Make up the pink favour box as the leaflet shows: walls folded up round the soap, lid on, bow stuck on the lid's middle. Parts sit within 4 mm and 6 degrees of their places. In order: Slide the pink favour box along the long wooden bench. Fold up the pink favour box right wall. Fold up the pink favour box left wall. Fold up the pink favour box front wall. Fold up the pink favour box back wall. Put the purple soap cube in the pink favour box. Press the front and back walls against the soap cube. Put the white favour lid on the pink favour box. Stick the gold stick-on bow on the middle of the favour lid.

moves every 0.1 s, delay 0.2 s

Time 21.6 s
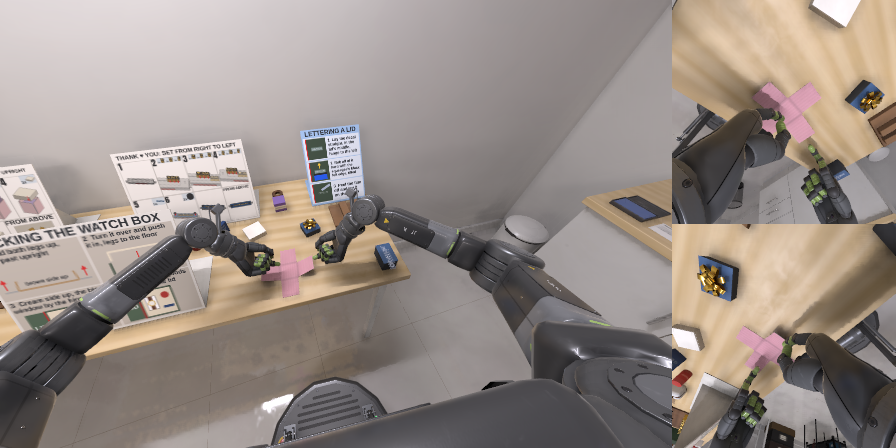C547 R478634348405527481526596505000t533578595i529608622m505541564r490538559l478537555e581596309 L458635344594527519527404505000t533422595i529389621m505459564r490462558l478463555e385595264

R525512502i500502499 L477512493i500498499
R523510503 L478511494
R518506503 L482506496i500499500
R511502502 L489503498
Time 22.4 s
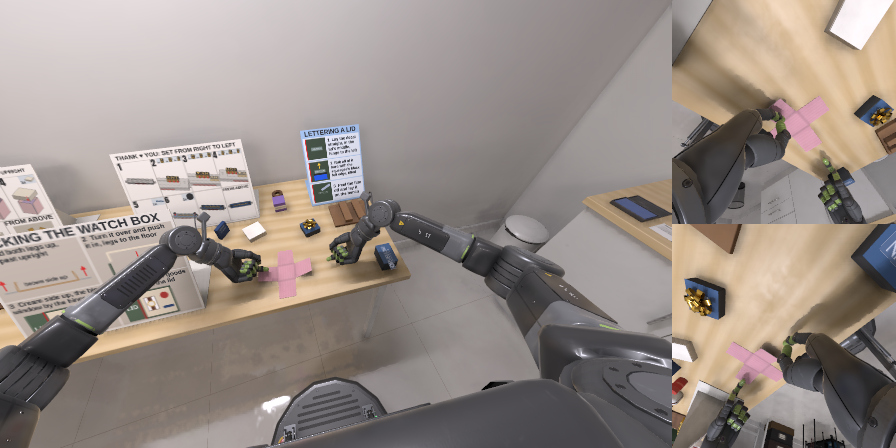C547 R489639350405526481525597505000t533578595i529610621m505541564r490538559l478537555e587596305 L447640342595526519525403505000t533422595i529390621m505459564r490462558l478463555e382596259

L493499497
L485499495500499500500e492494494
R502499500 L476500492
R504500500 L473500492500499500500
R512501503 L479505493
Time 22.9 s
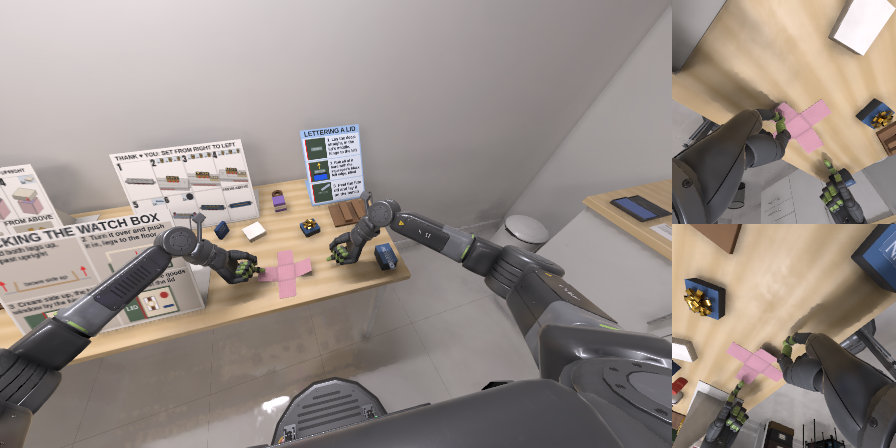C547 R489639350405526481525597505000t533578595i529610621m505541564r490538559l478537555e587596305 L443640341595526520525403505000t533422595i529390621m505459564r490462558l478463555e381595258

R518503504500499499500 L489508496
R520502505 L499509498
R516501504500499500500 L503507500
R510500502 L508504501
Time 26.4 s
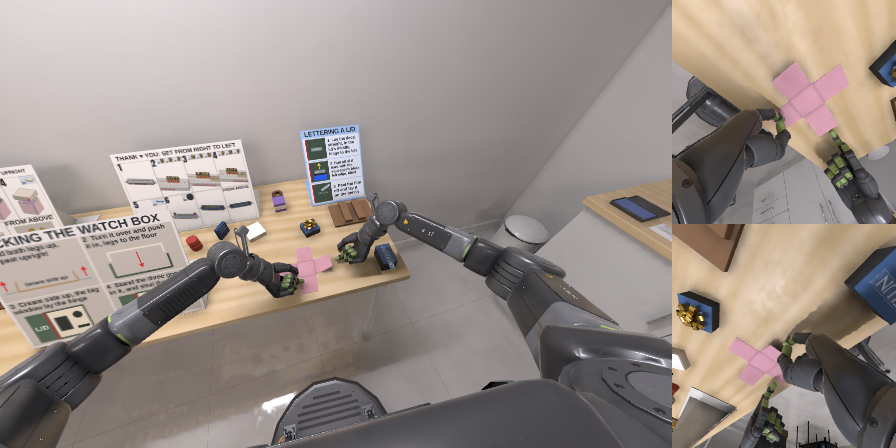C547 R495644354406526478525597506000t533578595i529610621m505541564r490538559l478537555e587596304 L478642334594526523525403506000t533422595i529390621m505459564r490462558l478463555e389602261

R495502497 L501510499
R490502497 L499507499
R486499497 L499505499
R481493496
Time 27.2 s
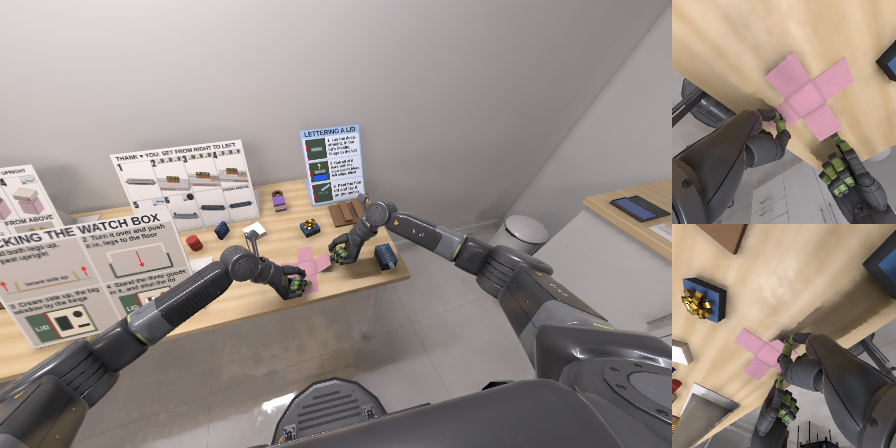C547 R487642352406526478525597506000t533578595i529610621m505541564r490538559l478537555e584597306 L480647334594526523525403506000t533422595i528394623m505459564r490462558l478463555e393605263

R471497492
R474506493 Li501492497
R479512495 Li502492497
R486516496 Li502491496
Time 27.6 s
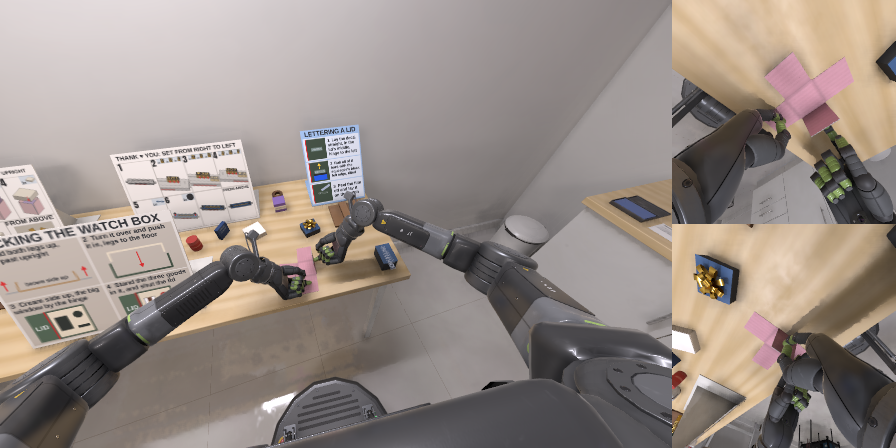C547 R477639349406526478525596507000t533578595i529610621m505541564r490538559l478537555e578597309 L480647334594526523525403506000t533422595i528394623m505459564r490462558l478463555e393605263

R492515497 Li502490496
R496511498
R498506499 Li502490496
Li502489496
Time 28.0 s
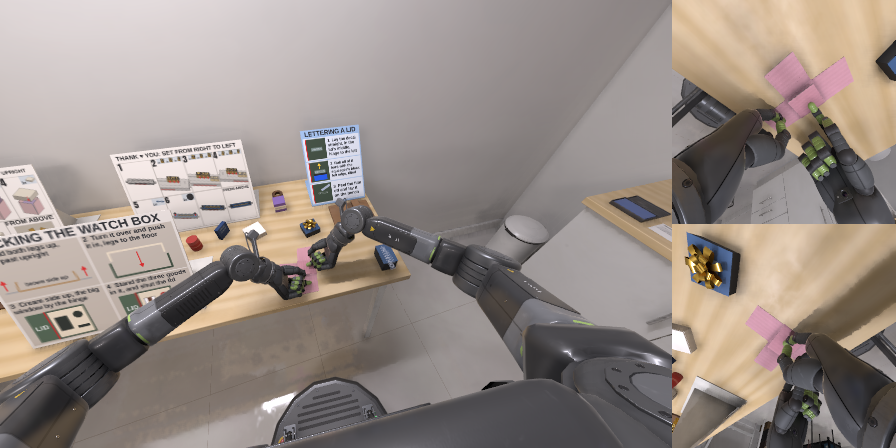C547 R472645348406526478525597506000t533578595i529610621m505541564r490538559l478537555e573600309 L481647334594526523525403506000t533422595i528393622m505459564r490462558l478463555e393605263

Li502489495
Ri501503499 Li502489495
Li502489495
Ri501504499
hold
Li502488495
Ri501504498
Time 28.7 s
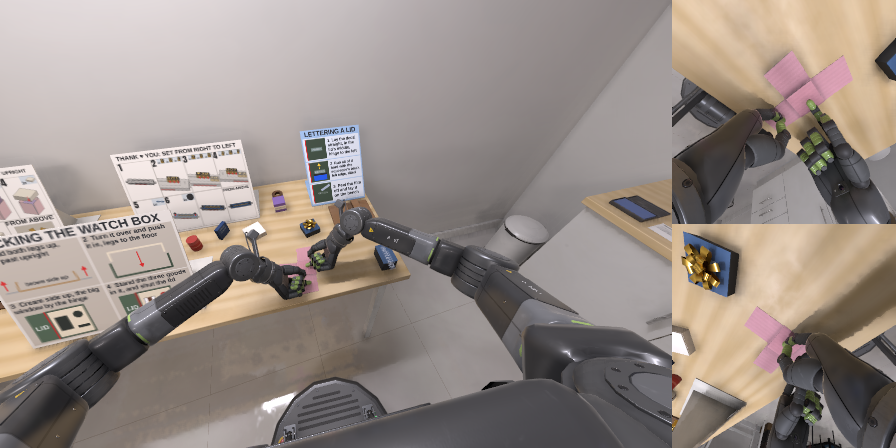C547 R471646349406527478526596507000t533578595i528608622m505541564r490538559l478537555e572600309 L481647335594526523525403505000t533422595i529392622m505459564r490462558l478463555e393605264

R500500499 Li502488495
R501498500i501505498
R504491500i501506498 Li502487494
R509484501
R517481503i500502499
R524483505i500498501
R524489506i499497501 Li503486494
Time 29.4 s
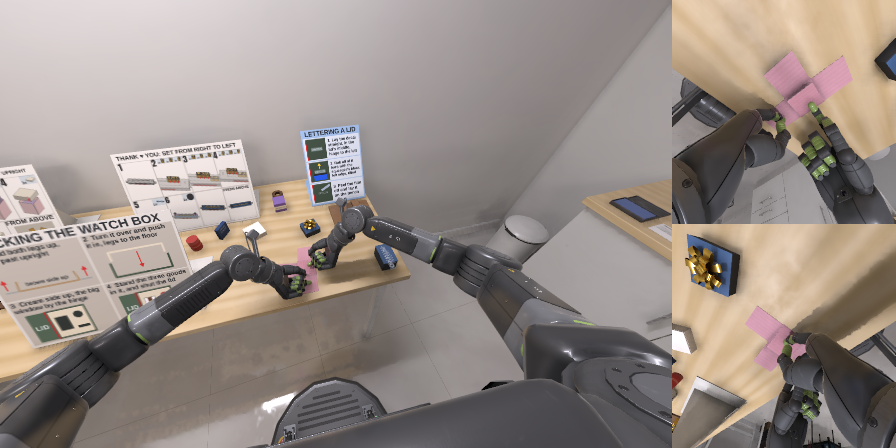C547 R473643348406526478526596506000t533578595i529613620m505541564r490538559l478537555e574599309 L481647334594526523525403505000t533422595i528392622m505459564r490462558l478463555e393605263

R519495505
R511499502 Li503486493
hold
R501500500 Li503484492
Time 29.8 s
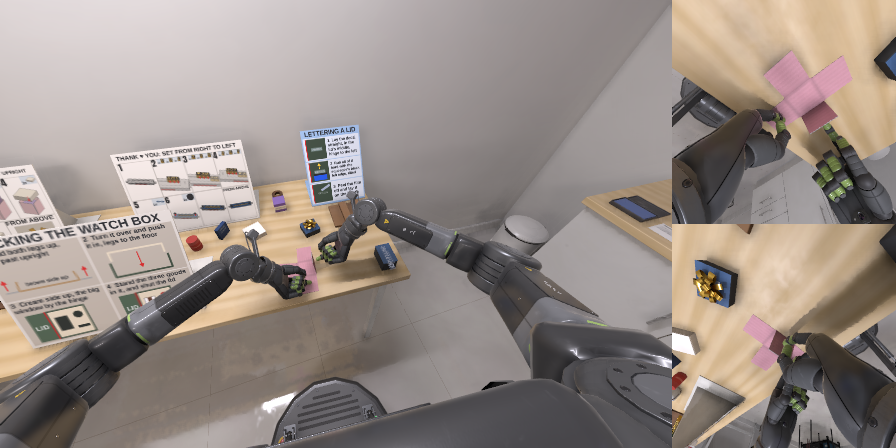C547 R481639351406526478525596506000t533578595i529610621m505541564r490538559l478537555e580596309 L481646335594526523525403505000t533422595i528391623m505459564r490462558l478463555e393605264

Li503486493
hold
hold
R499499500 Li503485492
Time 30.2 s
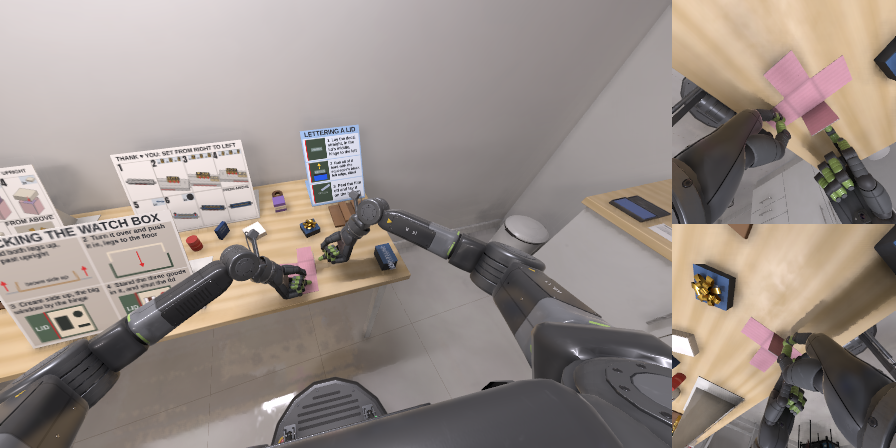C547 R482639351406526478525597506000t533578595i528610621m505541564r490538559l478537555e581596308 L481646335594526523525403505000t533422595i529391622m505459564r490462558l478463555e393605264

R499499501
hold
hold
Li503486493
hold
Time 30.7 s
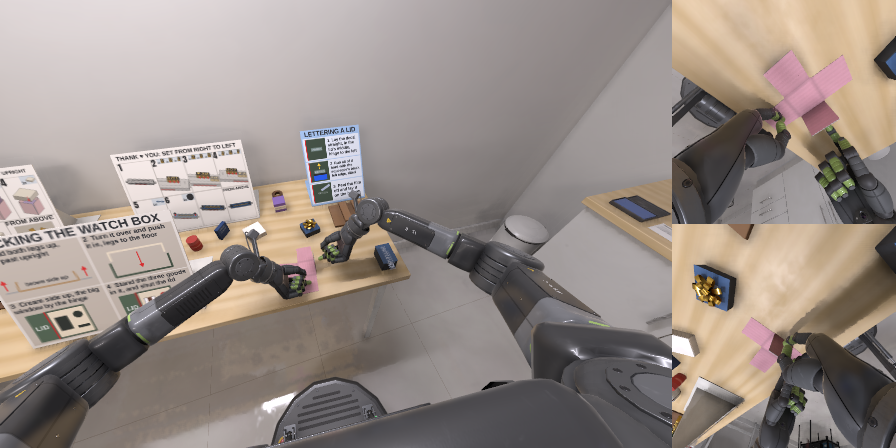C547 R482639351406526478525597506000t533578595i528610621m505541564r490538559l478537555e580596308 L481646335594526523525403505000t533422595i529391621m505459564r490462558l478463555e393605264

hold
R502500494 L498501499i503487494
R504500487 L498498500
R508501477 L498493500
R509502470 L495490499i502487494
R506503468 L485488496500501500500i502489494
R498503470 L472487493i501492495
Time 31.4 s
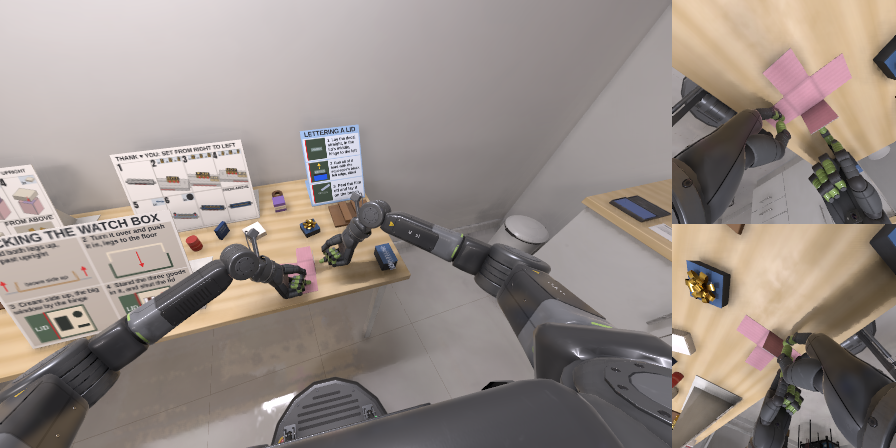C547 R483639347406526478525597506000t533578595i528610621m505541564r490538559l478537555e584597306 L481645334594526523525403506000t533422595i530386619m505459564r490462558l478463555e393605264

R488503477500500500500 L457487492i499502501
R481504483 L447490495i498508505
R476504489 L444495504i498510506
R475504492 L449501515i498510505e486487494
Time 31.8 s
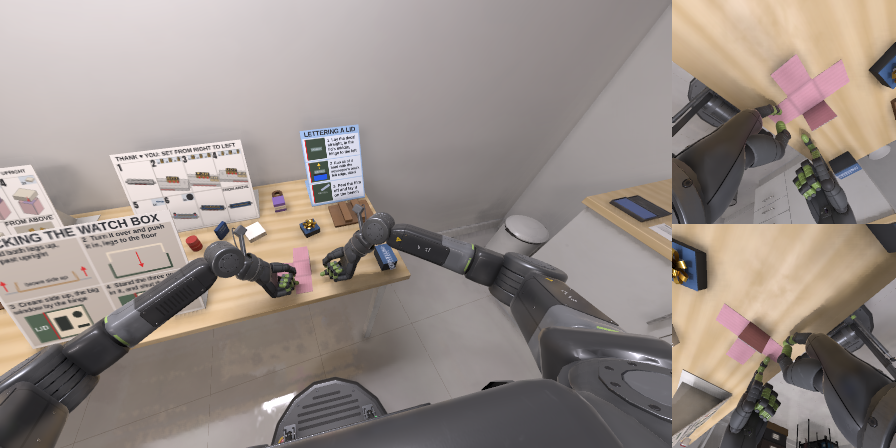C547 R483641336406526478525596506000t533578595i528610621m505541564r490538559l478537555e588598303 L472641333594526522525403506000t533422595i531376614m505459564r490462558l478463555e387601260

R480505496 L463507522i499507503
R487506498 L477511523
R495508499 L493513519
R500510499 L502512514
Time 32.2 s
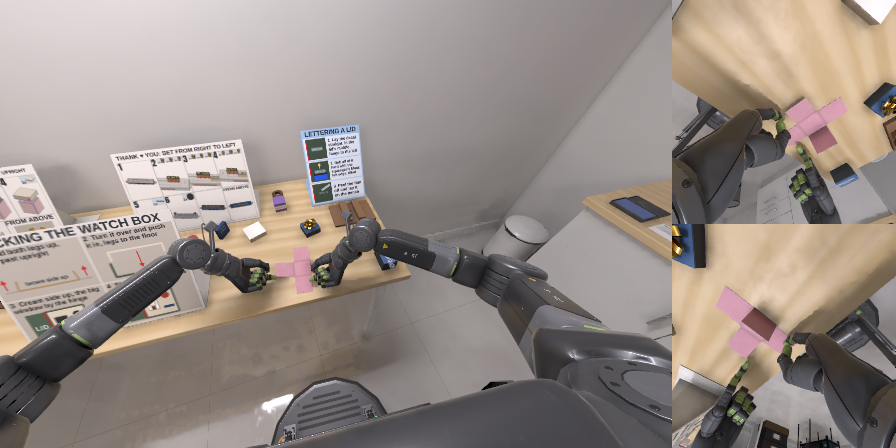C547 R475643333406526478526596506000t533578595i528610621m505541564r490538559l478537555e583601304 L453641337594526522525403506000t533422595i529389621m505459564r490462558l478463555e381596256

R502510498 L508510507
R501508499 L509506504
L511503503
Ri501503499 L512500503
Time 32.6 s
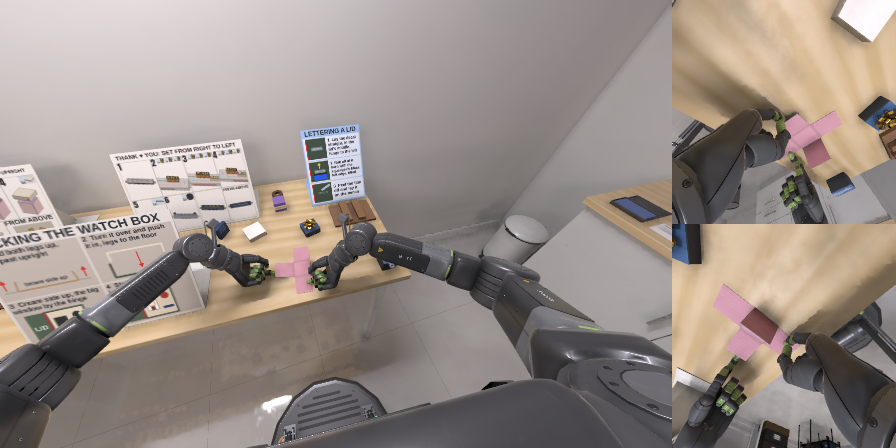C547 R474646333406526478525597506000t533578595i528609622m505541564r490538559l478537555e581602303 L452646343594525521525403506000t533422595i529390621m505459564r490462558l478463555e385598260

Ri501505498 L513499503
R500501498i501506498 L512496503
L510491503i500498499
Ri502507497 L510484502
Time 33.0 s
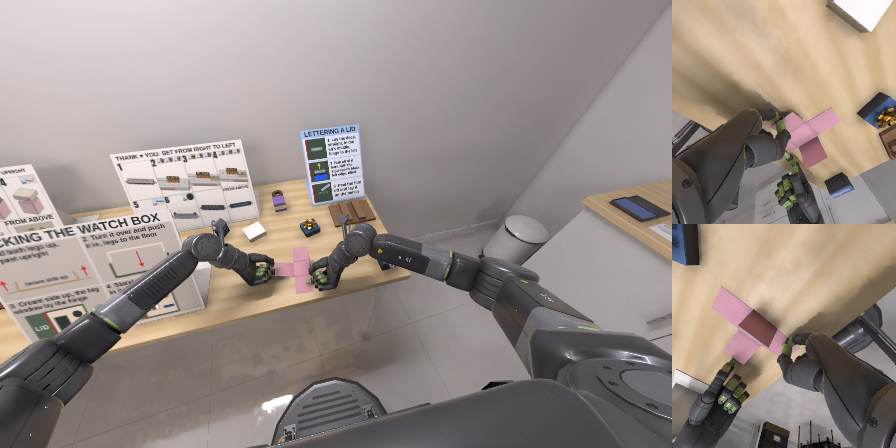C547 R474647334406527478526596507000t533578595i528605623m505541564r490538559l478537555e580603304 L456647344594526522525403506000t533422595i529391622m505459564r490462558l478463555e387599263

Ri502508497 L515480503
Ri502509497 L521480504i500501500
Ri501510497 L527485505i500502501
Ri501510496 L528493505
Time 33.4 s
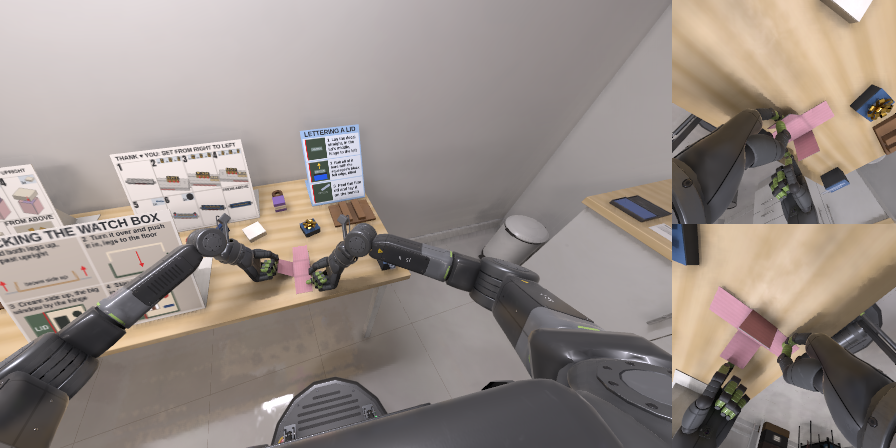C547 R474647333406527478526596507000t533578595i528606622m505541564r490538559l478537555e580603304 L460642346594526522525403506000t533422595i529389621m505459564r490462558l478463555e388599265

L527502505i500502501
L524509504
Ri502511495 L518514503
L512516502
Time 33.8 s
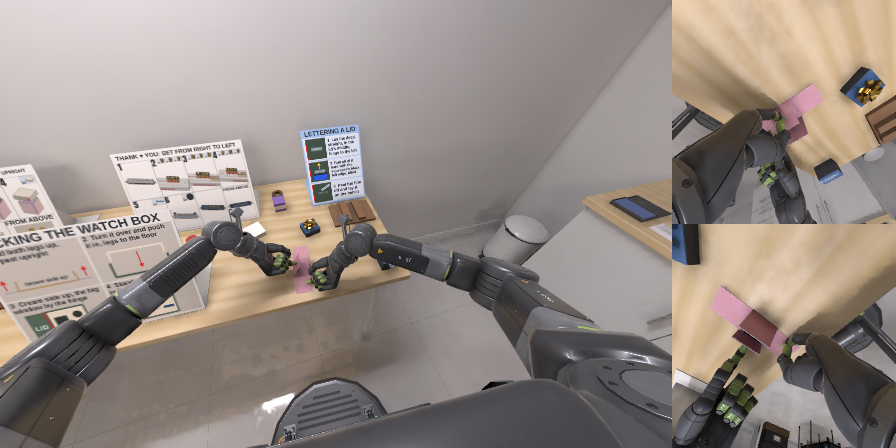C547 R473647333406526478526596507000t533578595i528606622m505541564r490538559l478537555e580603304 L470639348594526522525403506000t533422595i529390621m505459564r490462558l478463555e393599270

L506513501
L503508500i500499500
L501504500
Ri501511496
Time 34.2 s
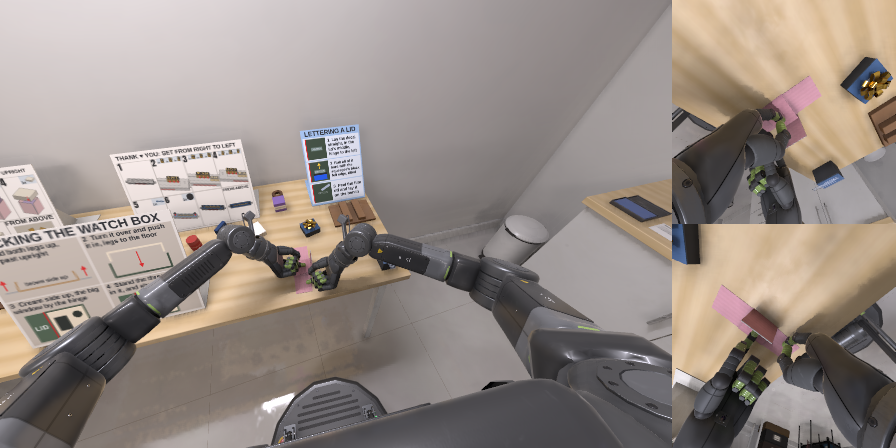C547 R473647333406526478525597507000t533578595i529607622m505541564r490538559l478537555e580603304 L475645349594526522525403506000t533422595i529391622m505459564r490462558l478463555e397602272

Ri501511496
Ri501512496
Ri501513495
Ri502514494 Li501495498
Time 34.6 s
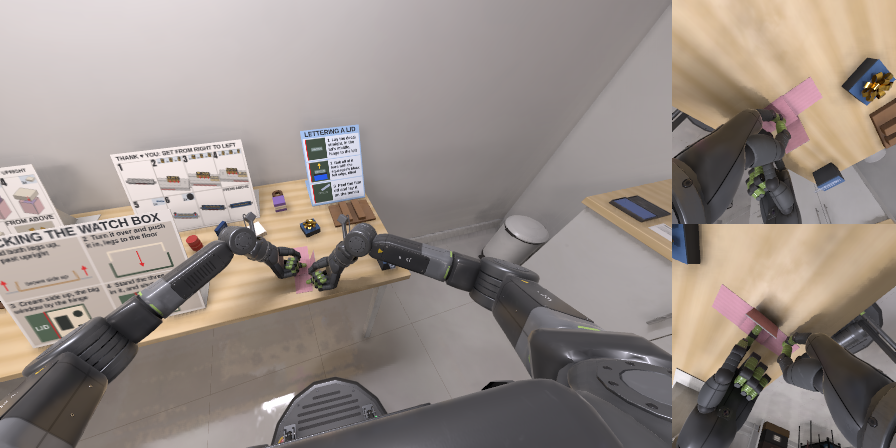C547 R473647333406526478525596507000t533578595i529608622m505541564r490538559l478537555e580603304 L475645349594526522525403505000t533422595i528394623m505459564r490462558l478463555e398602272

Ri502513494
Li501494497
Ri502514494 Li502493497
Li502492497
Li502492497
Ri502514493
Ri502515492 L500500500i502492497
L499498500
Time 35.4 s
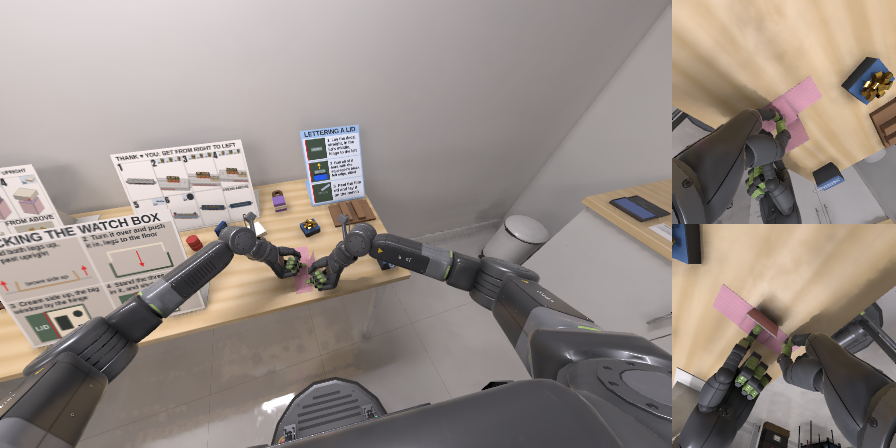C547 R473646334406526478525597507000t533578595i529608623m505541564r490538559l478537555e580603304 L475645350594526522525403505000t533422595i529393622m505459564r490462558l478463555e398602272

L495492499i502491496
Ri502515492 L490486498e488491498
L481481496
Ri502516492 L476482494i499503502
